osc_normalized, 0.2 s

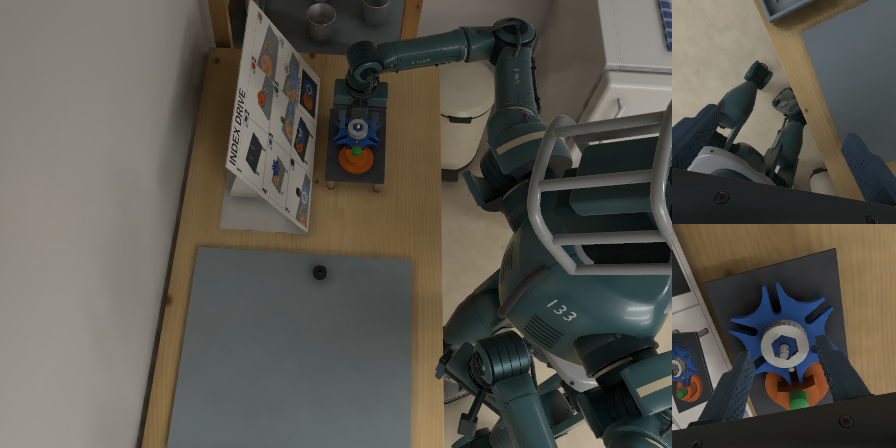R 206 -549 106, 0 -1 -100, -92 40 -1, 56. L 273 117 289, 0 0 -100, 50 -87 0, 110. Base. Camera 606 316 1460, -18 -42 -89, -94 34 3

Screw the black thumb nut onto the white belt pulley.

[0.037, 0.084, 0.052, -0.002, -0.003, 0.000, -0.07, 0.000, 0.000, 0.000, 0.000, 0.000, 0.000, -1.00, 0.000, 0.000, 0.000]
